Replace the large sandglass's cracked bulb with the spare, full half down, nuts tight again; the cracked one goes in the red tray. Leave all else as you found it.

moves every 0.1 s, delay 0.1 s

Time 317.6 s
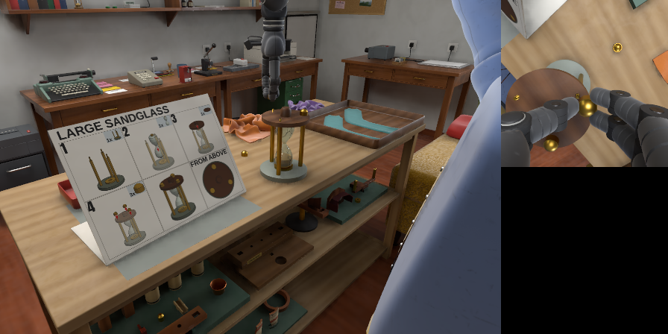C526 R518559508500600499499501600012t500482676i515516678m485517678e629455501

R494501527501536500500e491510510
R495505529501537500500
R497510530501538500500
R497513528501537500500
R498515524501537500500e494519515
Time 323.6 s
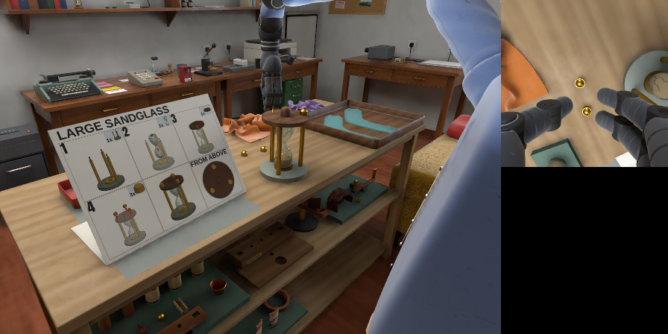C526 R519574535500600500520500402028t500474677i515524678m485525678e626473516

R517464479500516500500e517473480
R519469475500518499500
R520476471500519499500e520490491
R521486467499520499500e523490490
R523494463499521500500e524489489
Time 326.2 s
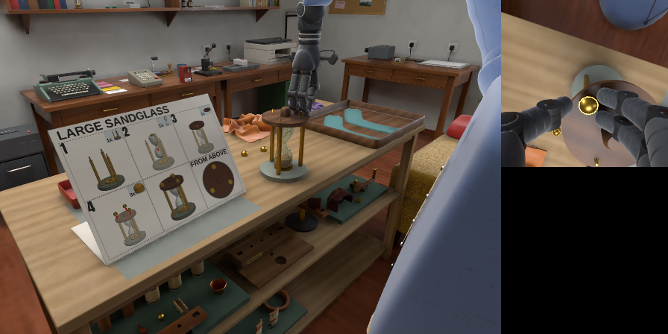C526 R543568496500600500446500416028t500474677i515524678m485525678e651464508

hold
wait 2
Rt500506500i500495500m500495500
hold
Rt500506500i500495500
Rt500506500i500494500m500495500
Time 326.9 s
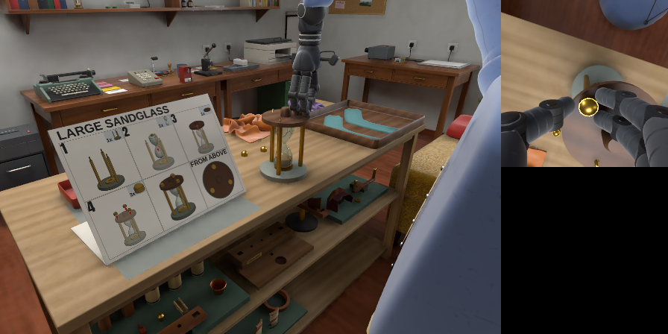C526 R543568496500600500446500416021t500478677i515521678m485522678e651464509

Rt500506500i500495500m500500499
Rt500506500i500494500m500501500
R500499499t500505497i500496498m500495498
Rt500513493i500489495m500487496
Rt500520489i500483492m500481493
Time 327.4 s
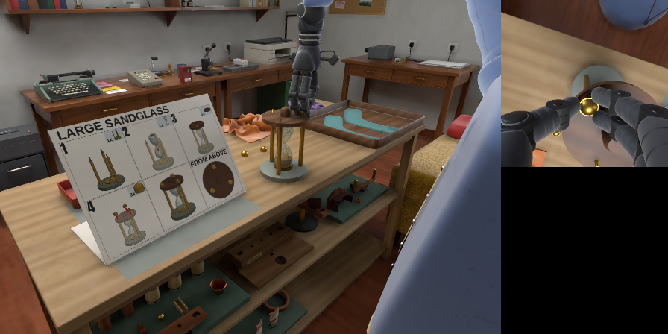C526 R543568496500600500446500416013t500484677i515517679m485520678e651464509

Rt500516493i500487495m500486496
Ri500487495m500486495
hold
Rt500516493i500486495
hold
Rt500517492i500486494m500485494
R500498499500498500500t500518492i500485494
R500499499500495500500m500484494
R499499499500491500500t500519491
R499499499500489500500i500484493
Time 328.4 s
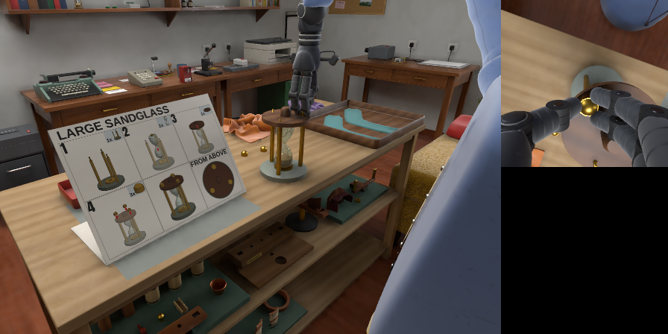C526 R543568496500600500449500414010t500485676i515516678m485518677e651464509

R499499500501486500500m500484494e501498498
R499499500501483500500t500521489i500482492m500482493
R499499499500481500500t500521490
R500499499500478500500
R500499499500475500500e501497497
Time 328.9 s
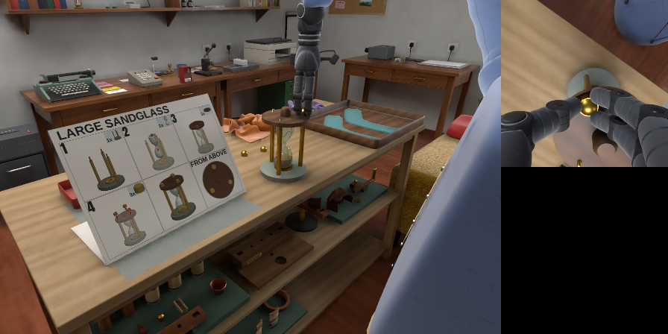C526 R543568496500600500475500403009t500485676i515516678m485518677e651463508

R499499499500473500500
R499498499500470500500
R499499499500467500500e500497497
R499499499501466500500
R499499498501466500500
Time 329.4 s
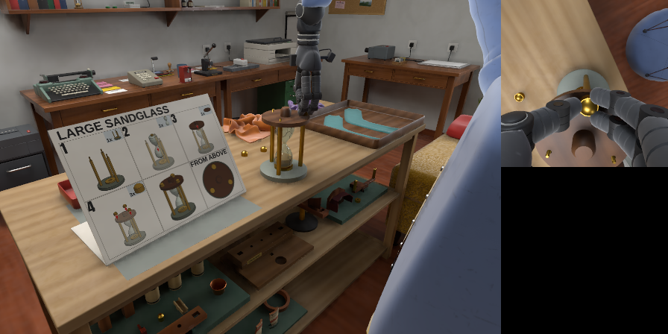C526 R542568496500600500528500404009t500485676i515516678m485518677e650461506

R499499498500465500500e500497497
R499499498500465500500
R499499498500466500500e499509509
R499499498500465500500
R500499498500465500500
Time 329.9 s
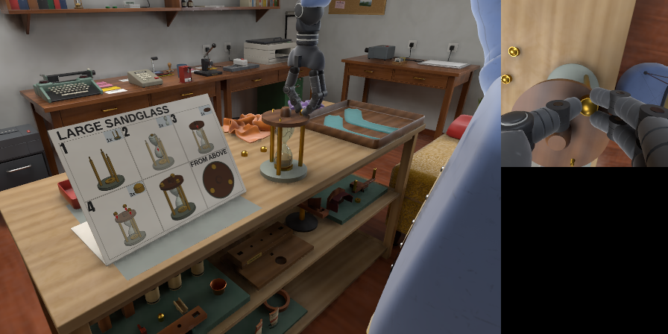C526 R541568496500600500580500440009t500485676i515516678m485518677e650460505

R500499497501466500500
R500499497500466500500
R500499497500465500500e501497497
R500499497500465500500
R500499497500466500500
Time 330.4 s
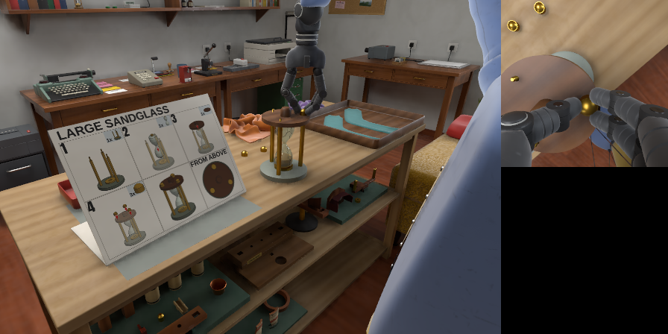C526 R541568496500600499600500500009t500485676i515515677m485518677e649460505

R500499497500466500500e500504504
R501499497501465500500e500509509
R501499498500465500500
R501499498500465500500
R501499498500465500500
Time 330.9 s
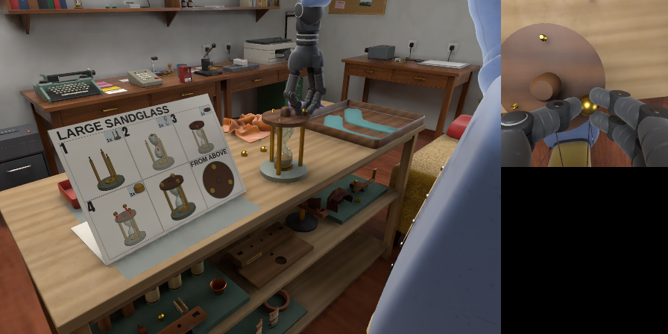C526 R541568495500600499580501560009t500485676i515515677m485517677e649461506

R501499498501466500500e501496496
R501499498501466500500
R501499498500465500500e501496495
R502499498500465500500
R502499498500466500500e502505504
